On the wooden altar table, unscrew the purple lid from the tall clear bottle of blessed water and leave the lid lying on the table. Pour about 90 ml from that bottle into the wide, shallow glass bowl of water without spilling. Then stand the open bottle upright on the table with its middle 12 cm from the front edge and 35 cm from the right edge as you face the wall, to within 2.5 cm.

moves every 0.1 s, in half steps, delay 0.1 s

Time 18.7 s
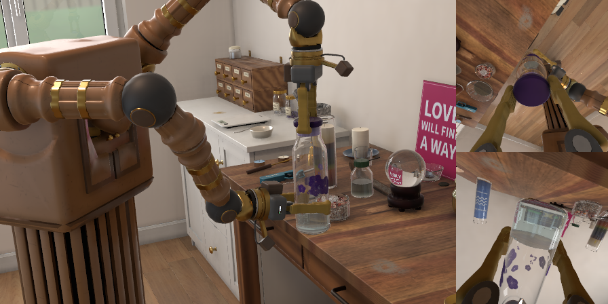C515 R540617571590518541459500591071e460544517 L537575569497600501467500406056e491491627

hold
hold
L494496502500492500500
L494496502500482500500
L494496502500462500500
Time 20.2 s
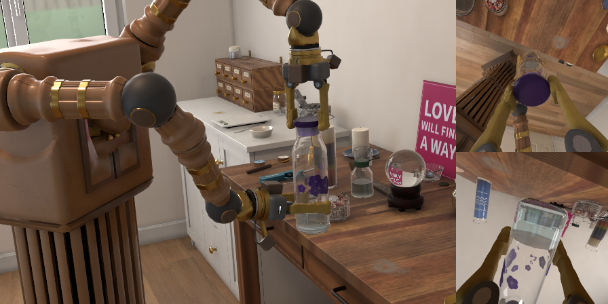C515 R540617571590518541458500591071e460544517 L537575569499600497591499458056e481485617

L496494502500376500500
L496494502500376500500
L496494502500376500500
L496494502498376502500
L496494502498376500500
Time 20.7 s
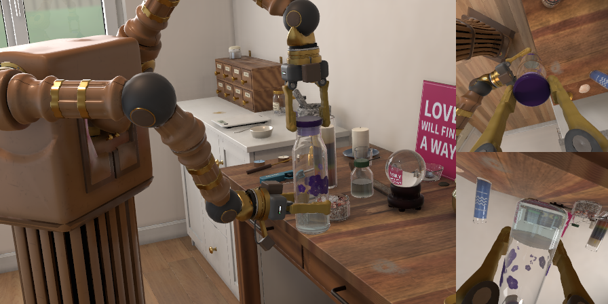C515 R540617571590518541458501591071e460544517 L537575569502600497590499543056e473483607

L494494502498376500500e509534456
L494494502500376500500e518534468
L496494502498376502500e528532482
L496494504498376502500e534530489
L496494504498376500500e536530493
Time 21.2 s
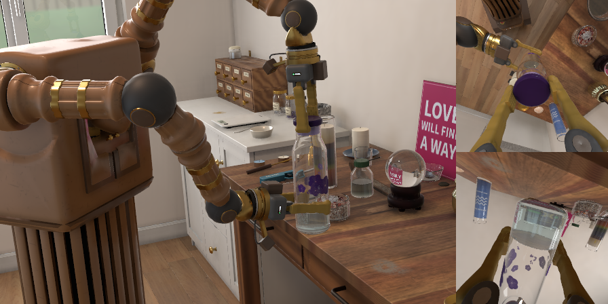C515 R540616571590518541458501591071e460544517 L537575569504600500524499597056e470484602

L494494502498376500500e536530491
L494494502498376500500e538532493
L496494502498376500500e536534489
L496494502498376500500e536534487
L494494502498376500500e536534487
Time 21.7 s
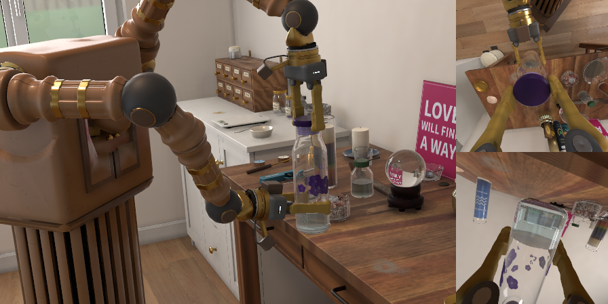C515 R540617571590518541458500591071e460544517 L537574569503600503440500580056e471485602

L494494502498376500500e538532491
L494494502498380500500e536534489
L494492502498392500500e536532493
L494490502498406500500e532532490
L494488502498426500500e534530493
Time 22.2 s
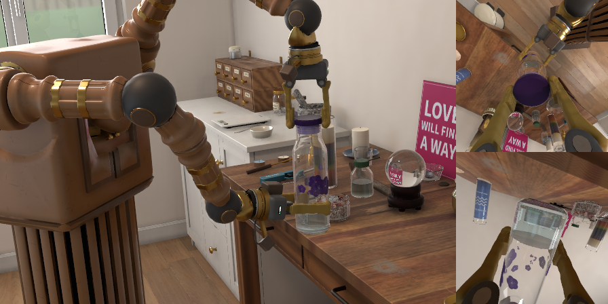C515 R540617571590518541458500591071e460544517 L537574569500600503401500512056e471485602

L494488502498442500500e534530495
L496490502500460500500e534530495
L494492502500474500500e534530493
L496494502500486500500
hold
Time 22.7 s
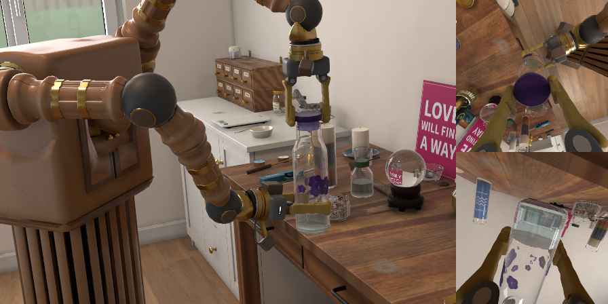C515 R540617571590518541459500591071e460544517 L537572569499600503402500482056e472485603

hold
hold
L494492502
L494484502
L496470504500502500500
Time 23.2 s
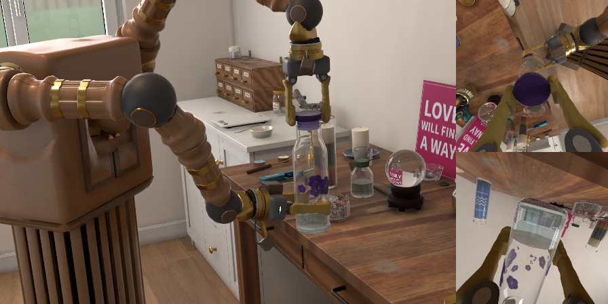C515 R540617571590518541459500591071e460544517 L537571569499600503402500481056e471485603

L498460508500508500500
L506460520500528500500
L514468532500552500500
L525480550500580500500
L535492563500600498500
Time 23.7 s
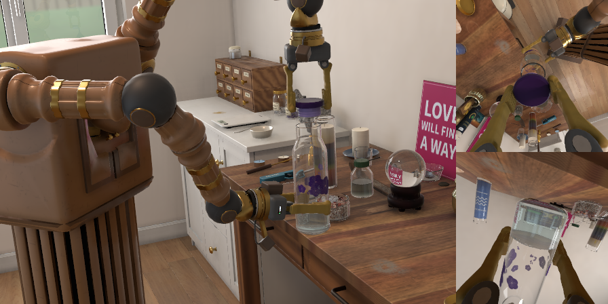C515 R540617571590518541458500591071e460544517 L539565573500600503400500506056e472482608

L541500573500614498500
L543504575500620498500
L541512573500620500500e581542569
L539522569500620500500e581550565
L535546561500616498500e581558557
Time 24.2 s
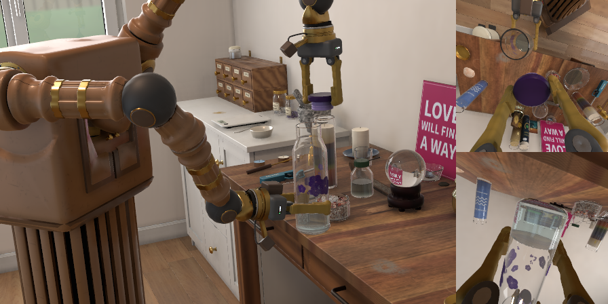C515 R540617571590518541459500591071e460544517 L549567588502600501437500578056e482483625

L529570552500614498500e581568545
L519604540500608498500e586582531
L514630530500604498500e588596517
L510652522500600498500e588610507
L508662518500600498500e586622499
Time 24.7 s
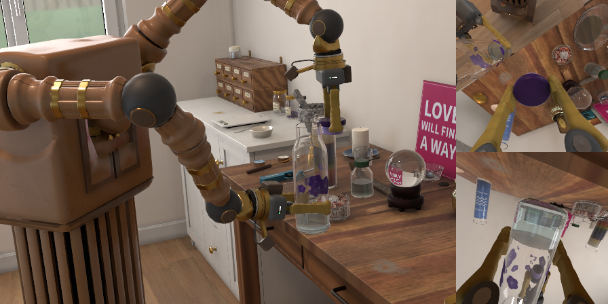C515 R540617571590518541459500591071e460544517 L554588596503600499510500600056e494493636

L506668516500598498500e584634497
L504670516500598498500e576642493
L504668516500596498500e568650491
L504664516498594498500e560660489
L502646514498580498500e544648489
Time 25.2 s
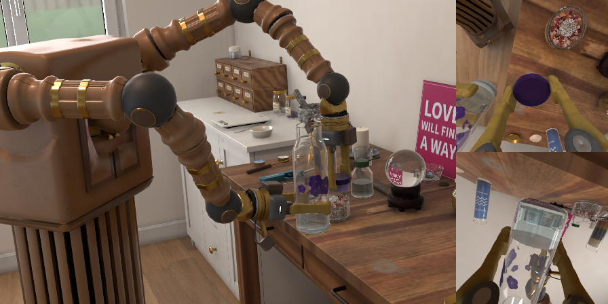C515 R540617571590518541459500591071e460544517 L556623598502600498571500570056e508516638

L500626512498564498500e532636482
L498594508500542496500e522614480
L496566504500524496500
L496540502
L496522502
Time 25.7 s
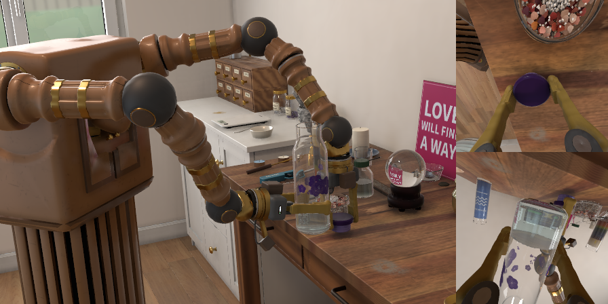C515 R540617571590518541459500591071e460544517 L557643600502600497589500545056e511532638

hold
L494504502500500500524
hold
hold
L496496502
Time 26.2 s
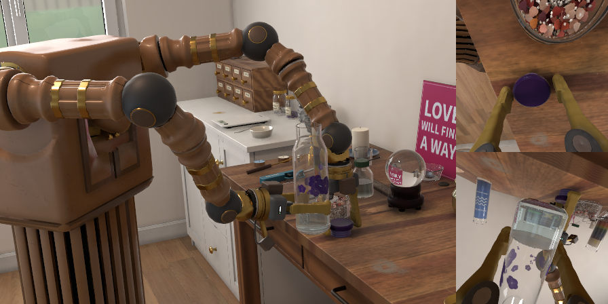C515 R540617571590518541459500591071e460544517 L557645600501600496589500545080e512534637

hold
hold
hold
hold
hold
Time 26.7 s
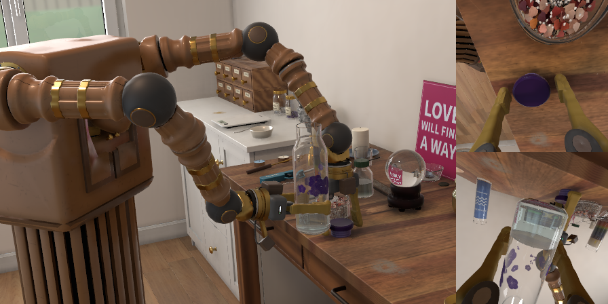C515 R540617571590518541459500591071e460544517 L557645600501600496589500545080e512534637

L496496502
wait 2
L496488502
L496478502
L496460502500500498500
L494446502498500496500
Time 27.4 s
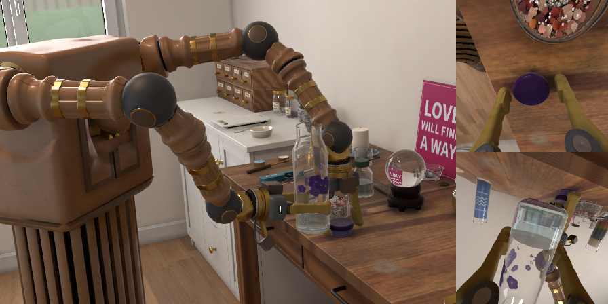C515 R540617571590518541459500591071e460544517 L557643600501600496589500545080e511532638

L488434500490500492500
L480430498480498488520
L470430496468498482500
L462432493456498475500
L452432489446498471500
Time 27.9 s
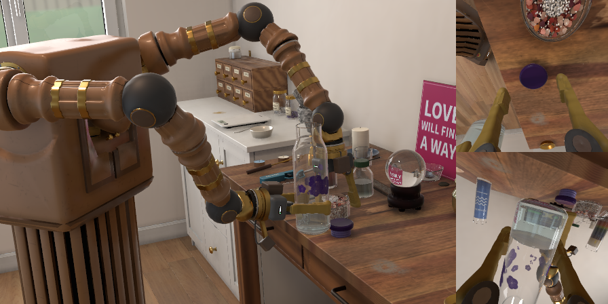C515 R540617571590518541458500591071e460544517 L554631599509598484589499546100e508518647

L446434487442500471500
L444434485440500469500
L444434485438500469500
L446432485438498469500
L446432485438498469500
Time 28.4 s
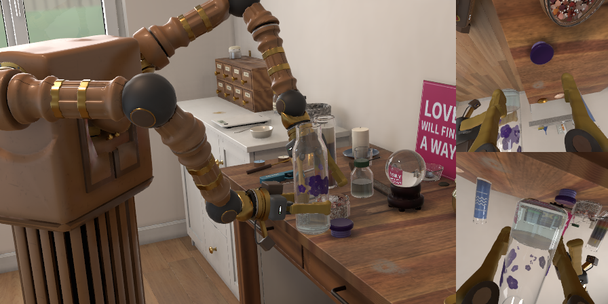C515 R540617571590518541458500591071e460544517 L545618597530580448588498548100e501507660

L446432485440498469500
L446434481444498471500
L446444471454498477500
L449452461466500483500
L455466447480500490500
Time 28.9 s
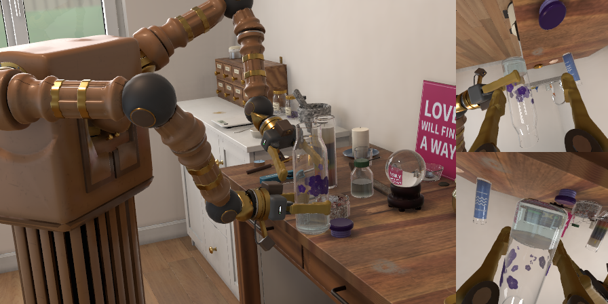C515 R540617571590518541458500591071e460544517 L535605594544548424587499550100e499512673

L465474435
L485482424
L503490416
L523492416
R496496502 L531496420
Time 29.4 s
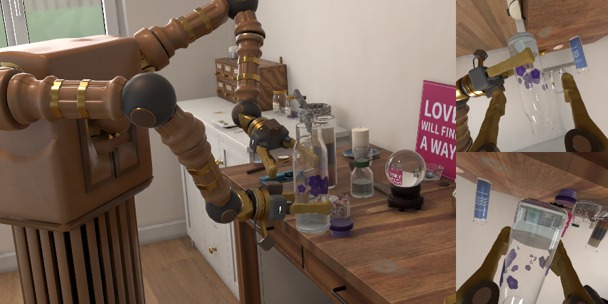C515 R540617571590518541459500591071e460544517 L532601579546542422587499550100e503511659

L531496432
L525496446
L515496466
L508496480500500500460
L502498490500500500460
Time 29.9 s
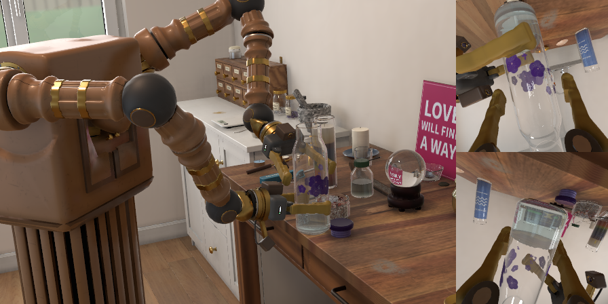C515 R540617571590518541459500591071e460544517 L538601567545542422587499550100e505511650

L500498496500500500460
L496498500500500500460
L496498502500500500490
L494498502498500500490
L496498500498500500490
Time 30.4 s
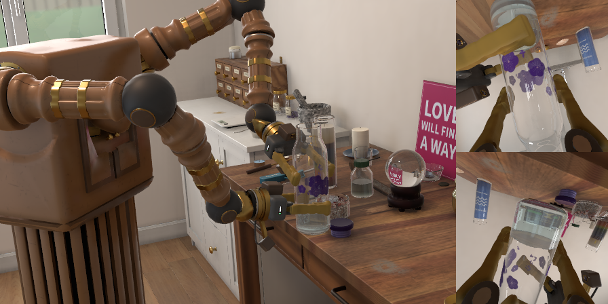C515 R540617571590518541459500591071e460544517 L539601566545542422587500550073e505511649

hold
hold
hold
hold
hold
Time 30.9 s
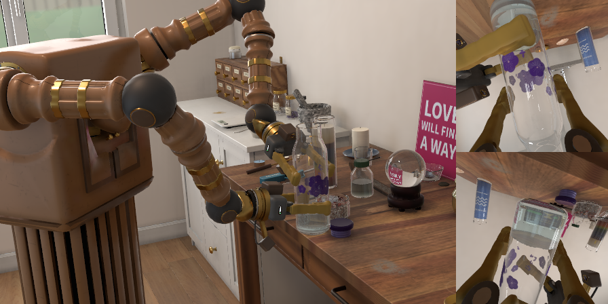C515 R540617571590518541458500591071e460544517 L539601566545542421587500550073e505511649

hold
L494498502
hold
L492500500500502500500
L494500500
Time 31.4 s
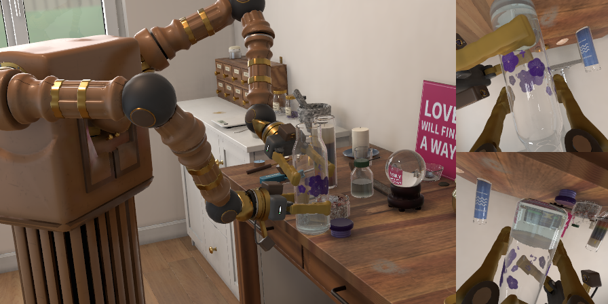C515 R540617571590518541458500591071e460544517 L539601566546542421587500550073e505511649

hold
L494498500500500500500
hold
R496494502502498498529
hold
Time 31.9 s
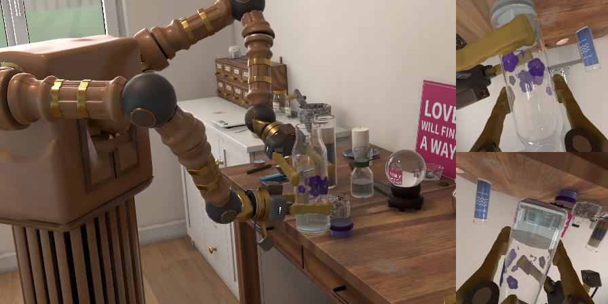C515 R540617571590518541459500591071e460544517 L539601566546542422587499550073e505511649

hold
hold
hold
hold
R488498500
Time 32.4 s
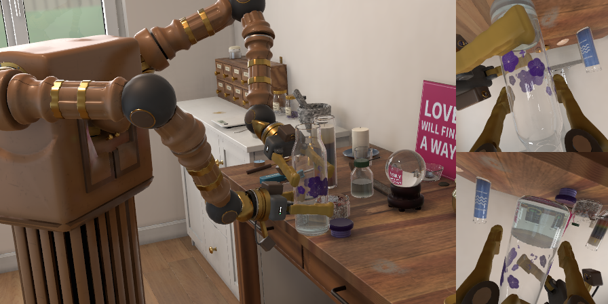C515 R540617571589517541458500591100e460544517 L539601566545542422587500550073e505512649

R474498494 L496496502
R448496481 L494496504
R417496465 L494496506498500500500
R395498454 L488498522496498504500
R389498452500500500500 L477502548490494512500
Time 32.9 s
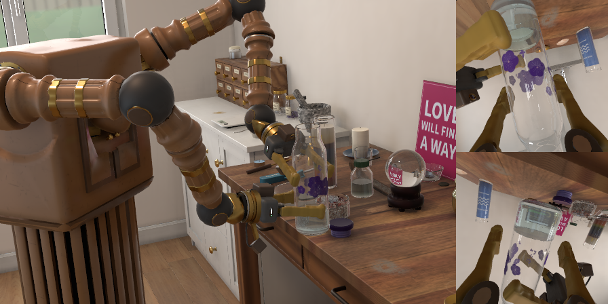C515 R532616567589517541458500591100e458541511 L538601566545542421587500550073e505512650

R403498461 L465506581484488520500
R426496473 L454508613478482526500
R452498485 L450508633474480530500
R474498494 L448508641472478532500
L448506645472478532500
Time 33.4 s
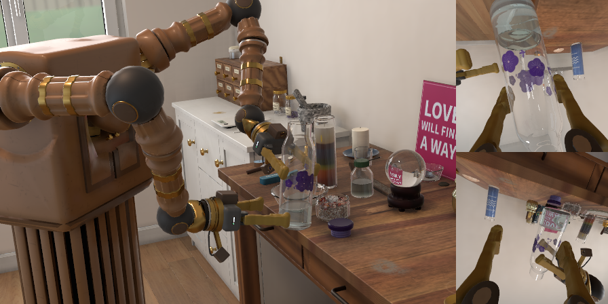C515 R516616560589518541458500591100e456539504 L531603585547539421579520557073e500519677

L448502647472478532500e402554661
L450500641472480532500e396538632
L452504631469480534500e419510585
L460506619469482534500e462480527
L468510606469484534500e490476500
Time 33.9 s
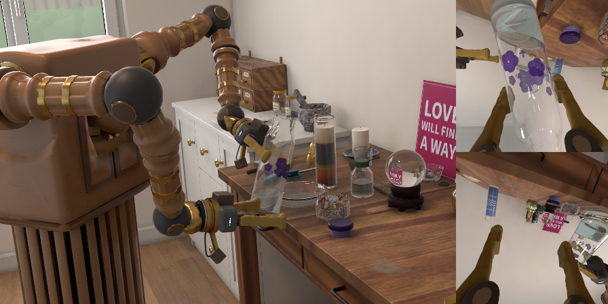C515 R515616560589517541458500591100e456539504 L522604614551533421562550561073e481522702

L477514590469488534500
L485516572468490532500
L493520554468494532500
L499522536466496531500
L506524526466500531500
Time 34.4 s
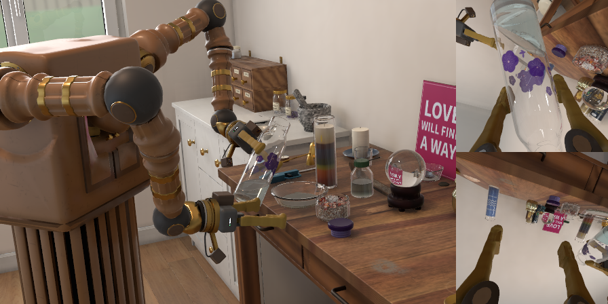C515 R515617560589517541458500591100e456539504 L519608629550527417543575550073e481523702

L508522520466500529500
L508520520468500528500
L506516518472500524500
L504510516478500520500
L502504512484500514500
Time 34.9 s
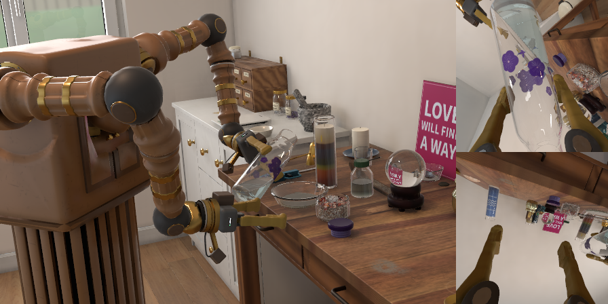C515 R515617560589517541458500591100e456539504 L521613633546516412527591531073e479533705

L498500508490500510500e484532516
L496498504e486526514
Le490520510
hold
hold
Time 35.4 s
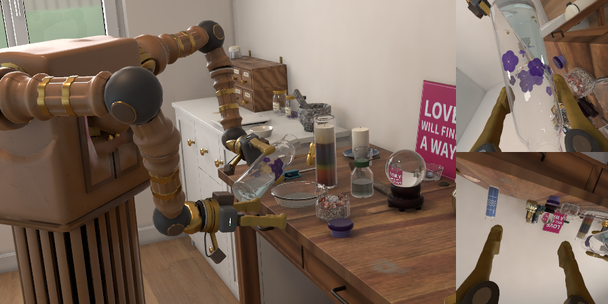C515 R515616560589517541458500591100e456539504 L522614634545514412522594526073e478535707

hold
hold
hold
hold
L494492500
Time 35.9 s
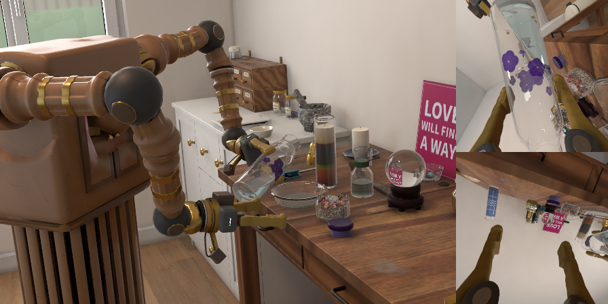C515 R515617559589517541458500591100e456539504 L522614634545514412522594526073e478535707

hold
hold
hold
L494496502496502502500
L492500500492502506500
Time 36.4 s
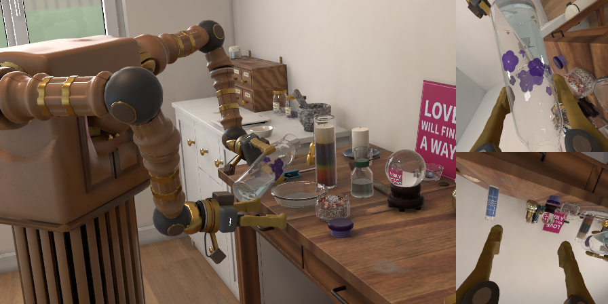C515 R515617560589517541458500591100e456539504 L522614634545514412522594526073e478535707

L492504500488502510500
L492508502482502514500
L492510504480502518500
L492512506478500520500
L492510506480500518500
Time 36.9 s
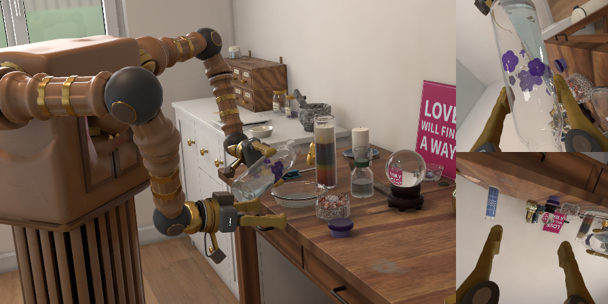C515 R515617560589517541458500591100e456539504 L522616634543508410515598516073e474544710

L494510508482500516500
L494508508486500514500
L494506506488500512500
L494502504488500510500
L494502502490500508500
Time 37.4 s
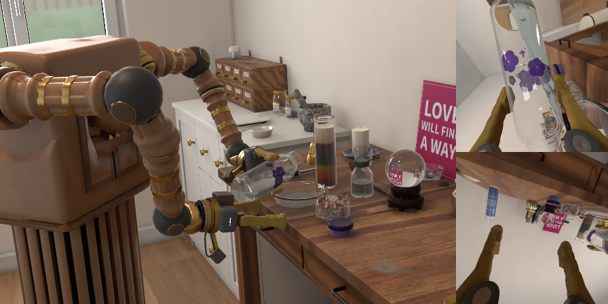C515 R515617560589517541458500591100e456539504 L522620635542502409505600505073e464556714

L494500504492500508500
L494498504494500506500
L494494504494500504500
hold
L494492504496500502500
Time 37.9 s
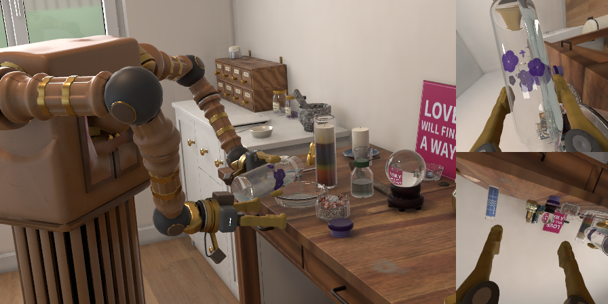C515 R515617559589517541458500591100e456539504 L522621635543499410500600500073e462560714

L494490504
L494490504498500502500
L494490502498500502500
hold
L494490504496500502500
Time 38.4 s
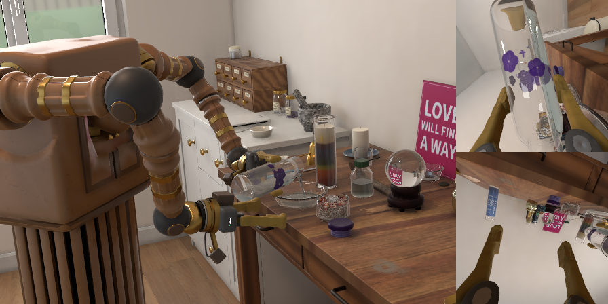C515 R515617559589517541458500591100e456539504 L523621635543499410499600498073e462560714

hold
L492490504496500502500
hold
L494490504498500502500
L494492504498500502500
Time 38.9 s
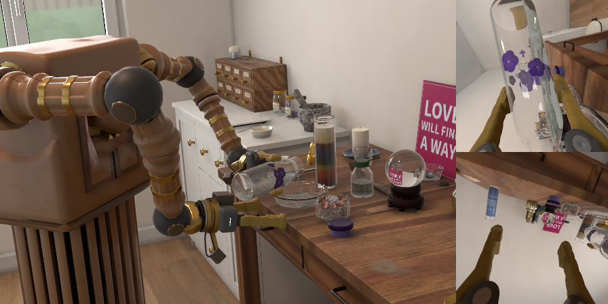C515 R515617560589517541458500591100e456539504 L523621635543497410498600496073e462560714

L494492504498500502500
L494492504498500502500
hold
hold
hold
